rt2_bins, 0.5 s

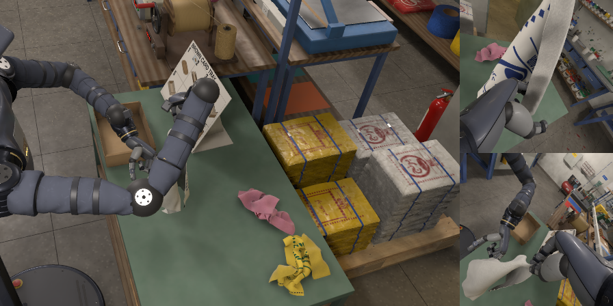R 556 -58 1313, 0 0 -100, -20 98 0, 0, tips 13 38 125, 18 49 125, 6 44 123, -10 43 56, -22 42 51. L 439 -80 1129, -35 -82 -45, -93 26 26, 40, tips 15 -19 125, 24 -75 125, 6 -74 126, -10 -40 66, -22 -39 59. Base. Camera 224 -1038 2270, 33 62 -72, 93 -36 11

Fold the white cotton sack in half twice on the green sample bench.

0 128 128 128 128 128 128 254 128 128 128 128 128 128 128 128 128 128 128 128 128 128 128 128 131 124 128 128 128 173 128 124 128 128 131 128 128 132 128 128 128 128 128 128 128 128 128 128
